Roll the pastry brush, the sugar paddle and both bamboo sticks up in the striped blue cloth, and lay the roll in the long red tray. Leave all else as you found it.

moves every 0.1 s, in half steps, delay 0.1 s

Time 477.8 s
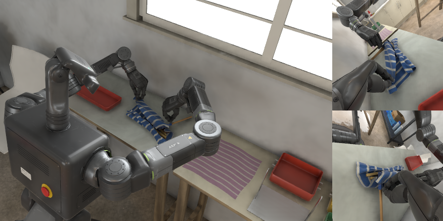C540 R521728507515597519401514506000t516549622i524552625m506549624r490543556l478542551e544674423 L479729546505600496424506565000t513455624i525449626m507446627r490457556l478458551e401699520

hold
hold
hold
hold
hold
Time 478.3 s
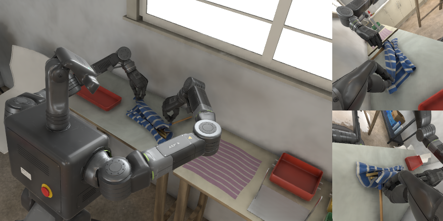C540 R521728507515597519401514506000t516549622i524552625m506549624r490543556l478542551e544674423 L479729546505600496424506565000t513455624i525449626m507446627r490457556l478458551e401699520

hold
hold
hold
hold
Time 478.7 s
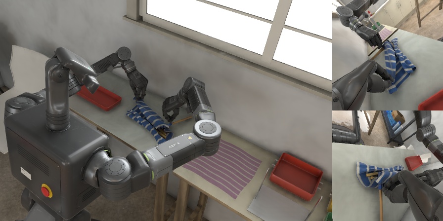C540 R521728507515597519401514506000t516549622i524552625m506549624r490543556l478542551e544674423 L479729546505600496424506565000t513455624i525449626m507446627r490457556l478458551e401699520

hold
hold
hold
hold
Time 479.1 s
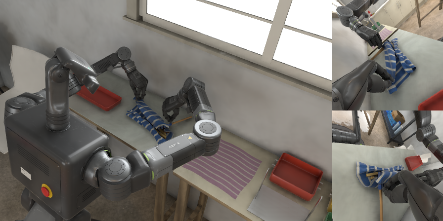C540 R521728507515597519401514506000t516549622i524552625m506549624r490543556l478542551e544674423 L479729546505600496424506565000t513455624i525449626m507446627r490457556l478458551e401699520

hold
hold
R499498497501502503500t504527484i496486493m499487492r500500501l500500501e497496501
Rt501504496i499500498m500503498r500499502l501498503e499496502
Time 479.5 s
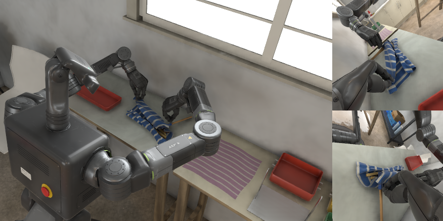C540 R521728507515597519401514506000t516549622i524552625m506549624r490543556l478542551e544674423 L479729546505600496424506565000t513455624i525449626m507446627r490457556l478458551e401699520

R502494496502504505500t499479502i500516501m500515501r500498506l501498506
R504496497500506509500t499472503i500518501m501519502r500498509l501498507
R505490498501508512500t499475503m501517502
R505492496500510513500i500507500m500511501l500499503
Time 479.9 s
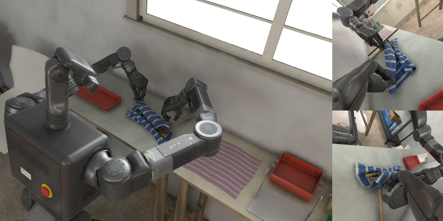C540 R522727507511598519401509509023t515528624i524568626m506564625r490540564l479539558e544673423 L479729546505600496424506565000t513455624i525449626m507446627r490457556l478458551e401699520

R505492496499512515500
R504492497501512516500
R504492497501512516500m500501500
R505492496501512516500
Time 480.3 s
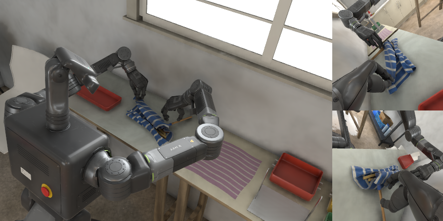C540 R522726506502598518401499516036t515521624i524572625m506572625r490540566l479539559e545675421 L479729546505600496424506565000t513455624i525449626m507446627r490457556l478458551e401699520

R505492496501512516500
R505492496501510516500
R505490496501510516500
R505494496501512516500
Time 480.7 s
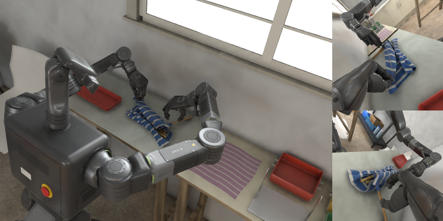C540 R523725506493598518404488524036t515521624i524572625m506572625r490540566l479539559e547678418 L479729546505600496424506565000t513455624i525449626m507446627r490457556l478458551e401699520

R505496496501514516500
R502498496501514514500
R502500496501516514500
R501502494501516514500
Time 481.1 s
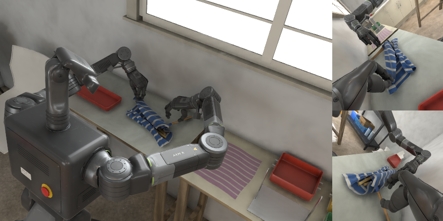C540 R524724506484597520408478533036t515521624i524572625m506572625r490540566l479539559e548681415 L479729546505600496424506565000t513455624i525449626m507446627r490457556l478458551e401699520

R503500495502516513500
R503500495501514512500
R500502496501514512500e506508485
R502502496501516514500e505508482
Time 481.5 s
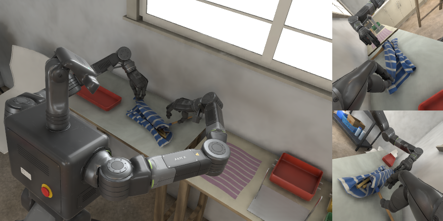C540 R524725505478595522414470542036t515521624i524572625m506572625r490540566l479539559e550684411 L479729546505600496424506565000t513455624i525449626m507446627r490457556l478458551e401699520

R503502495501516514500
R501500494501516514500
R501502494502514513500
R500500496502516513500
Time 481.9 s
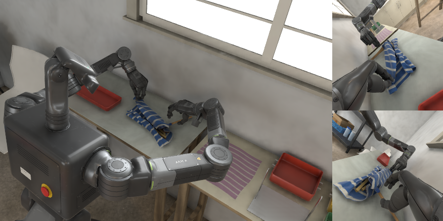C540 R525725504471592526423462551036t515521624i524572625m506572625r490540566l479539559e551685407 L479729546505600496424506565000t513455624i525449626m507446627r490457556l478458551e401698520

R503500495501516512500
R501500494501516514500
R498504495502514513500
R497506494504514514500
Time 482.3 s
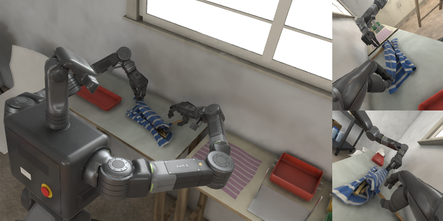C540 R525726504466589530432455558036t515521624i524572625m506572625r490540566l479539559e552688402 L479729546505600496424506565000t513455624i525449626m507446627r490457556l478458551e401698520

R497506494503514511500e501528476
R497506494503514511500e500530475
R496506495504512509500
R497504496502510508500
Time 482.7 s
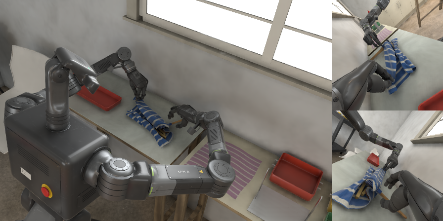C540 R524728503462586535442449563036t515521624i524572625m506572625r490540566l479539559e553693397 L479729546505600496424506565000t513455624i525449626m507446627r490457556l478458551e401699520

R497502496502508505500
hold
R498498499502502501500
hold
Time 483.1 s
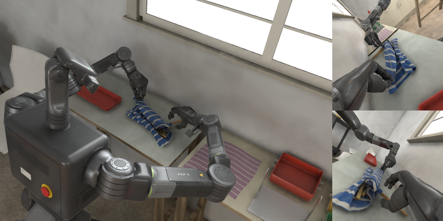C540 R524728503461584538447446565036t515521624i524572625m506572625r490540566l479539559e553695394 L479729546505600496424506565000t513455624i525449626m507446627r490457556l478458551e401699520

hold
hold
hold
hold
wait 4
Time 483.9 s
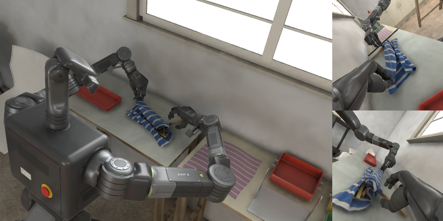C540 R524728503461584538447446565036t515521624i524572625m506572625r490540566l479539559e553695394 L479729546505600496424506565000t513455624i525449626m507446627r490457556l478458551e401699520

R496498500
R495500502
R495504502
R495508502
R494508503
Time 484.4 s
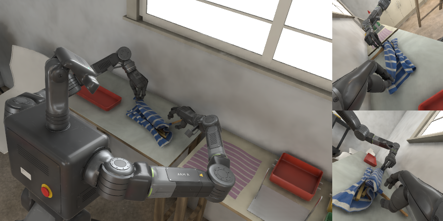C540 R524729503461584538447446565036t515521624i524572625m506572625r490540566l479539559e553696394 L479729546505600496424506565000t513455624i525449626m507446627r490457556l478458551e401699520

R493508505
R495508504
R495508504
R494508503
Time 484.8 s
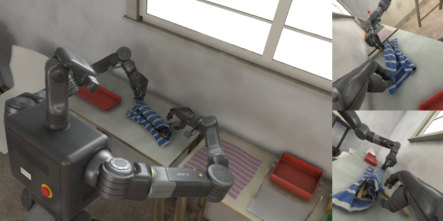C540 R523731504461584538447446565036t515521624i524572625m506572625r490540566l479539559e552697395 L479729546505600496424506565000t513455624i525449626m507446627r490457556l478458551e401699520

R494508503
R494510503
R495508504
hold
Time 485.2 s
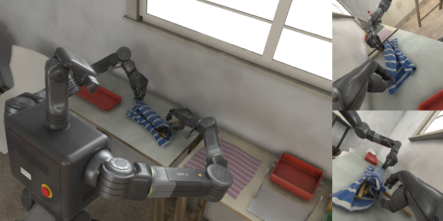C540 R522733505461584538447446565036t515521624i524572625m506572625r490540566l479539559e552698396 L479729546505600496424506565000t513455624i525449626m507446627r490457556l478458551e401699520

R497500501
hold
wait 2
Rt500505500i500495500m500495500
hold
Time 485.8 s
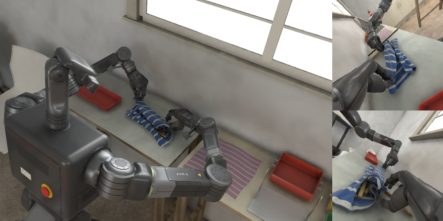C540 R522734506461584538447446565036t515521624i524572625m506572625r490540566l479539559e551699397 L479729546505600496424506565000t513455624i525449626m507446627r490457556l478458551e401699520

Ri500495500m500495500
Rt500504500i500495500m500495500
Rt500504500i500495500m500495500
Rt500504500i500495500m500495500
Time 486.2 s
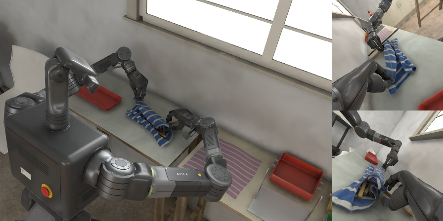C540 R522734506461584538447446565023t515527624i524565625m506565626r490540566l479539559e551699397 L479729546505600496424506565000t513455624i525449626m507446627r490457556l478458551e401699520

Rt500504500i500495500m500495500
Rt500504500i500495500m500495500
Rt500504500i500494500m500495500
Rt500504500i500498500m500494500
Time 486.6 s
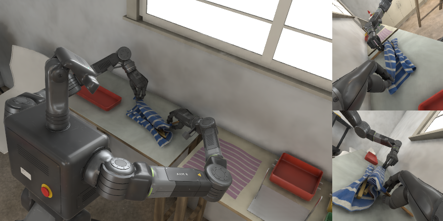C540 R522734506461584538447446565012t515532624i524559626m506559626r490540566l479539559e551699397 L479729546505600496424506565000t513455624i525449626m507446627r490457556l478458551e401699520

Rt499500500i499500500m500494500
Rm500494500
Rt501514495i498491497m500494496r500500499l500500499
Rt503530488i497484494m499489492r500500497l500501498
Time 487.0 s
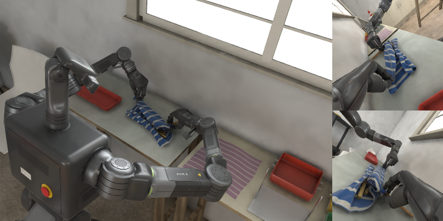C540 R522734506461584538447446565009t515532625i523558626m506553626r490540566l479539559e551699397 L479729546505600496424506565000t513455624i525449626m507446627r490457556l478458551e401699520

Rt506541478i496479490m498483488l501500497
Rt505538480r500500497l501501497
Ri496479490m498482489r500500497
Rm497481488l500500498
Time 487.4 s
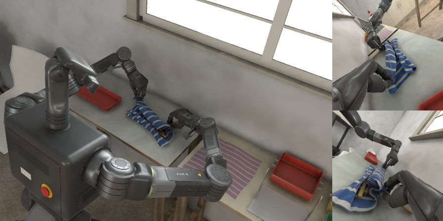C540 R522734506461584538447446565003t516537623i525555625m508554625r490540562l479540556e551699397 L479729546505600496424506565000t513455624i525449626m507446627r490457556l478458551e401699520

Rr500500497l500500498
hold
Rt505535481r500501497l500501498
hold
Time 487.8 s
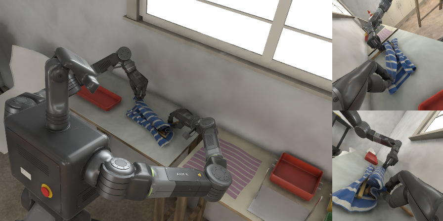C540 R522734506461584538447446565003t516537623i521556625m507554625r490540559l479540554e551699397 L479729546505600496424506565000t513455624i525449626m507446627r490457556l478458551e401699520

hold
Rr500501498l500501498
hold
hold
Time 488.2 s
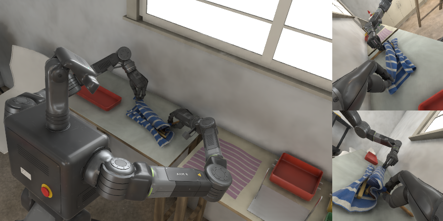C540 R522734506461584538447446565003t516537623i521556625m507554625r490541557l479541551e551699397 L479729546505600496424506565000t513455624i525449626m507446627r490457556l478458551e401699520

Rm498480488r499502499
hold
hold
hold
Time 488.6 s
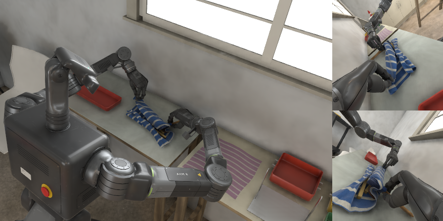C540 R522734506461584538447446565003t516537623i521556625m506554625r490543556l478541551e551699397 L479729546505600496424506565000t513455624i525449626m507446627r490457556l478458551e401699520

R498498499
hold
hold
Rt504534482
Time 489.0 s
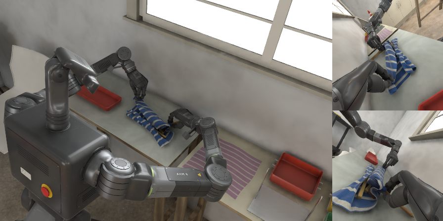C540 R522734506461584538447446565003t516537623i521556625m506554625r490543556l478541551e551699397 L479729546505600496424506565000t513455624i525449626m507446627r490457556l478458551e401699520

hold
hold
hold
hold
hold
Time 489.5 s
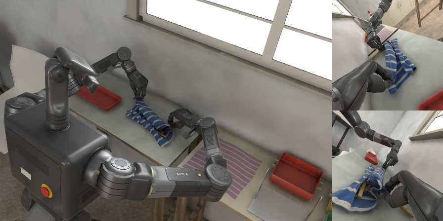C540 R522734506461584538447446565003t515537623i521556625m506554625r490543556l478541551e551699397 L479729546505600496424506565000t513455624i525449626m507446627r490457556l478458551e401699520

R498496499
R498494499501498498500
R498494499503496495500 L498498499
R497492501504494493500
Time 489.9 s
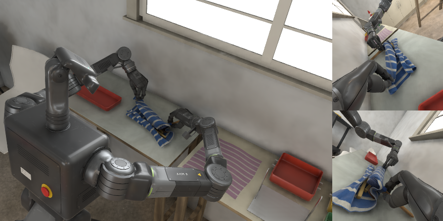C540 R522734506461584538446446564003t515537623i521556625m506554625r490543556l478541551e551699397 L479729546505600496424506565000t513455624i525449626m507446627r490457556l478458551e401699520

R497492501504494493500 L500498500
R497490501504494493500
R498492499504492493500
R498492499504492493500 L499500497
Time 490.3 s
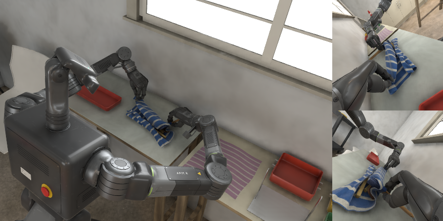C540 R522733506464585539441447561003t515537623i521556625m506554625r490543556l478541551e551698398 L479729546505600496424506565000t513455624i525449626m507446627r490457556l478458551e402698520

R498492499504492493500t503534482i498478489m498480487
R499492502506492492500
R497490501506492492500
R497492501504492493500 L498498499
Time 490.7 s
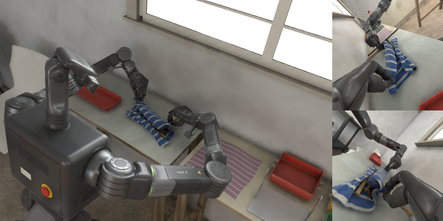C540 R522732506466585540435448555003t515537623i522556625m507554625r490543556l478541551e551698399 L479729546505600496424506565000t513455624i525449626m507446627r490457556l478458551e402699520

R497490501504494493500
R497492501504494493500 L500498500
R500492500505492491500e500490509
R500494500504490493500
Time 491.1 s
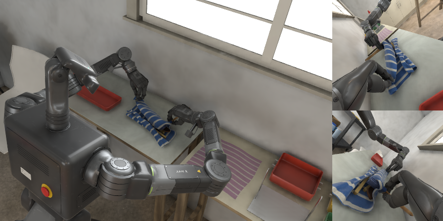C540 R521731507468586540430450551003t515537623i522556625m507554625r490543556l478541551e551697401 L479729546505600496424506565000t513455624i525449626m507446627r490457556l478458551e402699520

R502494501503490495500 L498500499
R499496502502490496500
R501494503503490495500 L500500500
R499494502503490495500
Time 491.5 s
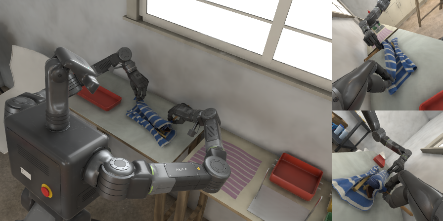C540 R522730507468586540425452545003t515537623i522556625m507554625r490543556l478541551e551696403 L479730546505600496424506565000t513455624i525449626m507446627r490457556l478458551e402699520

R500494500503490495500
R500496500503490495500 L499498497
R501496503503490495500
R501496503503490495500 L498500499
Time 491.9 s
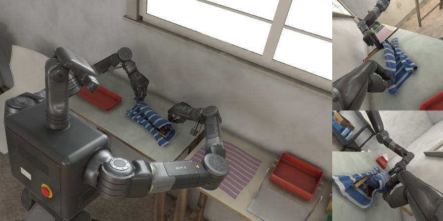C540 R522730508469586540420454538003t515537623i522556625m507554625r490543556l478541551e550695406 L480730546505600496424506565000t513455624i525449626m507446627r490457556l478458551e403698520

R501494503503490495500 L498500499
R501494503503490495500 L500500500
R500494504503490495500t503533483m498479486 L501498498500502500500
R501496503502490496500
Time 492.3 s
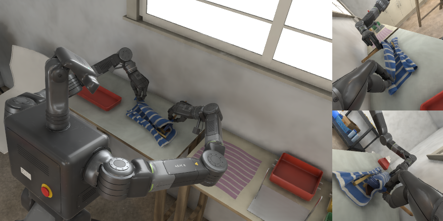C540 R523729509469587539416456532003t515537623i522556625m507554625r490543556l478541551e549695409 L480730547505600496424506565000t513455624i525449626m507446627r490457556l478458551e403699520

R501496503502490496500 L498498499
R499496502503490495500m499480487 L498500499
R501496503503490495500
R501496503503490495500
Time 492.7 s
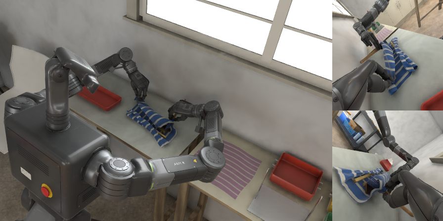C540 R523729510469587538413458525003t515537623i522556625m506554625r490543556l478541551e547694412 L480731547505600496425506566000t513455624i525449626m507446627r490457556l478458551e404698520

R501496503503490495500 L500498500
R503494504503490495500
R503494504502490496500
R503494506502490496500 L499498497
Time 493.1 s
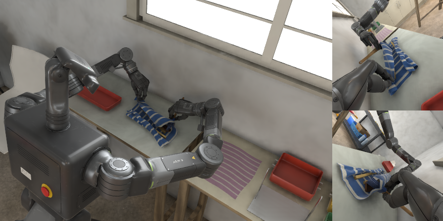C540 R524728511469587538410460518003t515537623i522556625m506554625r490543556l478541551e546693416 L480731547505600496425506565000t513455624i525449626m507446627r490457556l478458551e404698520

R505496507502490496500
R504496509503488495500 L499500497
R505498507503488495500
R505496507502490496500
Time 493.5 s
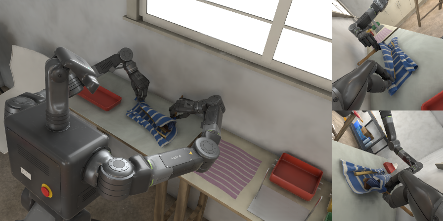C540 R525728512468587537408462511003t515537623i522556625m506554625r490543556l478541551e543692421 L480731547505600496425506565000t513455624i525449626m507446627r490457556l478458551e404698520

R506498506502492496500 L500498500
R504498505502492496500
R501498503502492496500
R502496501
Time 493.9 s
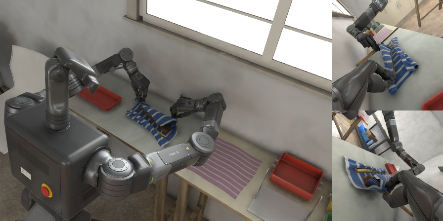C540 R526728514468588536407464505003t515537623i522556625m506554625r490543556l478541551e540691426 L481731547505600496425506565000t513455624i525449626m507446627r490457556l478458551e404698520

R500496500
L499498497
R499496497500498500500
hold
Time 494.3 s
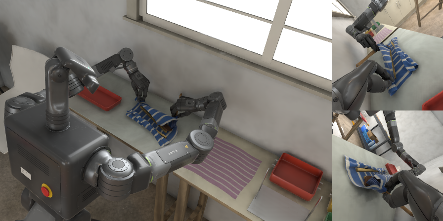C540 R526728514468588536407464503003t515537623i522556625m506554625r490543556l478541551e539690428 L481731547505600496425506565000t513455624i525449626m507446627r490457556l478458551e404698520

hold
hold
hold
hold
hold
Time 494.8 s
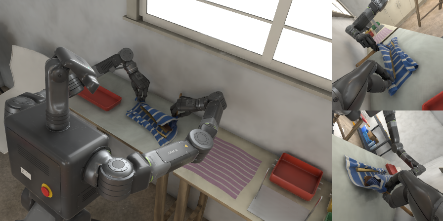C540 R527728514467588536407464502003t515537623i522556625m506554625r490543556l478541551e538690429 L481731547505600496425506565000t513455624i525449626m507446627r490457556l478458551e404698520

hold
L496498500
L495498502
Rt503533484i497478489 L492498502
L493498501
Ri497479490 L493498501
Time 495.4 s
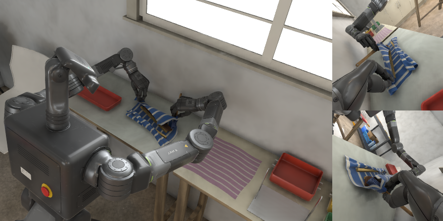C540 R527728514467588535407464502003t515537623i522556625m506554625r490543556l478541551e538690429 L480731548505600496425506566000t513455624i525449626m507446627r490457556l478458551e404698520

Ri496482491 L492500502
L491500504
Ri498478489 L492502502
Ri501475487 L492500502
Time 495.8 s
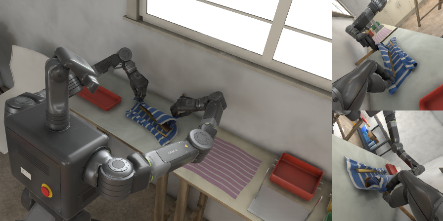C540 R526728514467588535407464502002t515537623i517555625m506553625r490543556l478541551e538690429 L479732548505600496425506566000t513455624i525449626m507446627r490457556l478458551e403698520

Rt502533483i499477488 L492500502
Ri497482491 L492498502
Rt502535482i496484492 L492500502
L491500504
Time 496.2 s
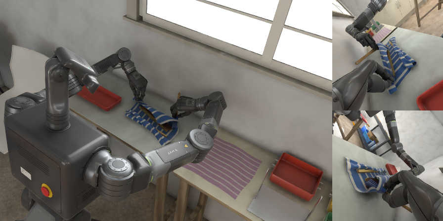C540 R526728514467588536407464503003t515536624i523554625m506553625r490543556l478541551e538690429 L478732549505600496425506565000t513455624i525449626m507446627r490457556l478458551e403698520

Rt502534483i499478489 L491500504
Ri502476487m499482489 L494498503
Ri500477488 L494498503
Rt500534483i498481491m499481488 L492498502
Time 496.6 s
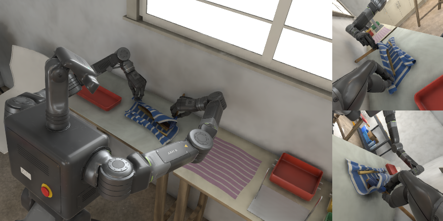C540 R526728514467588536407464502002t516536624i522554625m506553624r490543556l478541551e538690429 L477732550505600496425506565000t513455624i525449626m507446627r490457556l478458551e402698520

L490498502
L492498502
Ri498479489m499482488
hold
